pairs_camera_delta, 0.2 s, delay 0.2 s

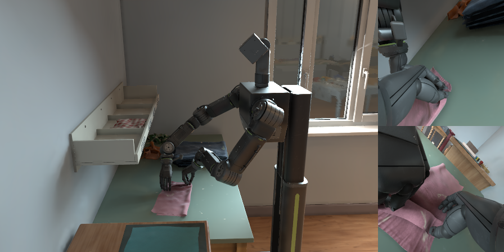R -106 322 1780, 2 95 32, -2 32 -95, 42, tips 13 12 105, 18 67 105, 3 67 105, -10 69 102, -23 71 92. L 0 305 1816, 2 95 31, 94 8 -32, 0, tips 13 -33 105, 19 -43 106, 4 -41 105, -11 -38 102, -23 -40 92. Base. Camera 867, -2 -95 -31

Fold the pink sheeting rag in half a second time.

R: position x=+1 y=-2 z=+14 rotation rx=-0.1 ry=+0.0 rz=-0.1 grip=+38 thumb thumb_x=+0 thumb_y=-21 thumb_z=-1 index index_x=-1 index_y=+24 index_z=-2 middle middle_x=+0 middle_y=+31 middle_z=-2 ring ring_x=+0 ring_y=+16 ring_z=+0 little little_x=+0 little_y=+14 little_z=-4 | L: position x=+0 y=+0 z=+0 thumb thumb_x=+1 thumb_y=-17 thumb_z=-7 index index_x=-3 index_y=+10 index_z=-4 middle middle_x=+0 middle_y=+3 middle_z=-1 ring ring_x=+0 ring_y=+0 ring_z=+0 little little_x=+0 little_y=+0 little_z=+0 | base forward=+0 left=+0 turn_left=+0.0
